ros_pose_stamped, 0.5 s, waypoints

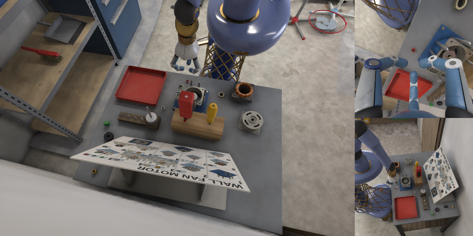R 322 -165 93, -1 1 -100, 100 -4 -1, 26, tips 0 -22 133, 17 10 133, -17 10 133. Base. Camera 823 -60 688, -41 -14 -90, -23 97 -5
pose: {position: {x: 0.3224, y: -0.1649, z: 0.0931}, orientation: {x: -0.721, y: -0.693, z: 0.000, w: 0.004}}
gripper: {position: 0.0257}
thumb: {thumb_x: 0.0000, thumb_y: -0.0225, thumb_z: 0.1327}
index: {index_x: 0.0174, index_y: 0.0100, index_z: 0.1327}
middle: {middle_x: -0.0173, middle_y: 0.0098, middle_z: 0.1329}
base: {forward: 0.0000, left: 0.0000, turn_left: 0.000}

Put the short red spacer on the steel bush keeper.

pose: {position: {x: 0.3230, y: -0.1654, z: 0.0224}, orientation: {x: -0.719, y: -0.695, z: 0.000, w: 0.001}}
gripper: {position: 0.0240}
thumb: {thumb_x: 0.0000, thumb_y: -0.0204, thumb_z: 0.1322}
index: {index_x: 0.0170, index_y: 0.0102, index_z: 0.1329}
middle: {middle_x: -0.0177, middle_y: 0.0099, middle_z: 0.1328}
